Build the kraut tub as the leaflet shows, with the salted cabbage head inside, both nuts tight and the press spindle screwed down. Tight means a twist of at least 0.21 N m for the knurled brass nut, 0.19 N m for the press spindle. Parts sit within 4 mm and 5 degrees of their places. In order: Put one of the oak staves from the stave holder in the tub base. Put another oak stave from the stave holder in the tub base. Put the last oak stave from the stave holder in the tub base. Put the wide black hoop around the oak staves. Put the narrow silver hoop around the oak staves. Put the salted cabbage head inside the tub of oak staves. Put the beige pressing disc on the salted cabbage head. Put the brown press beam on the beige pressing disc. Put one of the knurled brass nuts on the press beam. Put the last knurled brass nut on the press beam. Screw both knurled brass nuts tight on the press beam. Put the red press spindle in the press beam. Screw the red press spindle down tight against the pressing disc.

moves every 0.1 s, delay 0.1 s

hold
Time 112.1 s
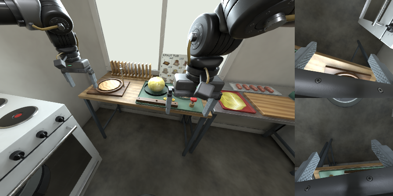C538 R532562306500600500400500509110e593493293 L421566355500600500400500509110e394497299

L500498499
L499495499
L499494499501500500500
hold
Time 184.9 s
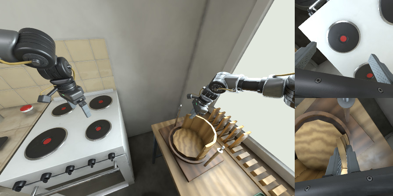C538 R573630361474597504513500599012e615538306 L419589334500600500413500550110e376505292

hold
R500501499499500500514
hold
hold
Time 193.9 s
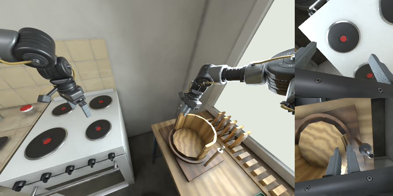C538 R559622360476597490461500592012e598528311 L419589334500600500413500550110e376505291

R500506499
R501505499
R501505499
R501505499
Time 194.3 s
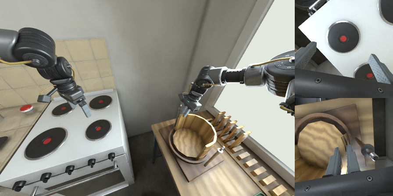C538 R559624359476597490461500592012e599529311 L419589334500600500413500550110e376505291

R501506498
R500506498
R500506499
R500505499
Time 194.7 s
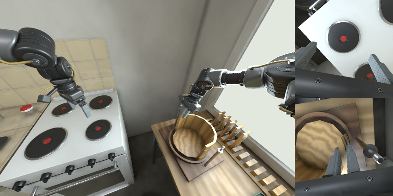C538 R559627359476597491461499592012e600531312 L419589334500600500413500550110e376505291

R500505499
R500506498e501508502
R500499499e500500500
Re498497500
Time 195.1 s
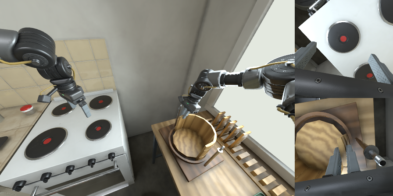C538 R559628359476597491461499592012e600532313 L419589334500600500413500550110e376505292

hold
hold
hold
hold
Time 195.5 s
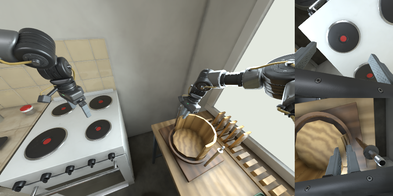C538 R559628359476597490461500592012e600532312 L419589334500600500413500550110e376505291

R501500499499500500514
R501500499499500500513
hold
hold
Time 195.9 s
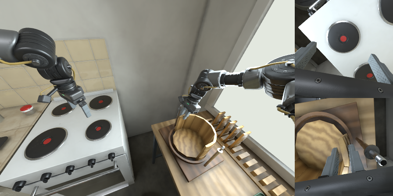C538 R559628359476597490461500592026e600532312 L419589334500600500413500550110e376505291

R499498500 L499501501500500500460
R500494500 L496503505500498500460
R500487499500499500500e503495497 L492507512500496500460
R500477495500498499500e505489494 L485512522500492500460
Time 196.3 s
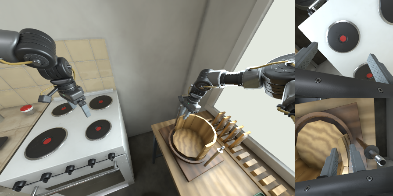C538 R559627359476597490461500592025e599531312 L418589335500600500413500549097e376506292

R500470489501496497500 L479517532500489500460
R499466480503493494500 L474521539500487500461
R499465471504489491500 L471523543500485500500
R499464466505487490500 L470523544501484500500
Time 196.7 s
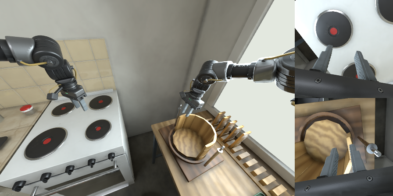C538 R559615354481598491456500590025e601522308 L410596347500600499406501535040e377511298

R500465465505487490500 L470524545501485501500e511525525
R501469470504489492500 L470524544501485501500e515526527
R500474476504491494500 L471524544501485501500
R500483484503494496500 L474521541501486501500
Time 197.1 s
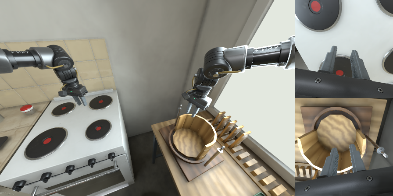C538 R559601341496600497440500580025e602507300 L398606366500600499401500513030e383521309

R500490491501496497500 L479518534501489500500e522528525
L486512524501492500500
L491507514501495501500
R500500499
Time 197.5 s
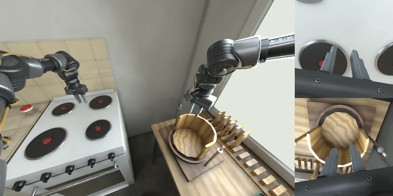C538 R559595336501600500435501576025e601502296 L388614380500600499400500497030e392531319

L499501501
hold
L500500500
B500500499
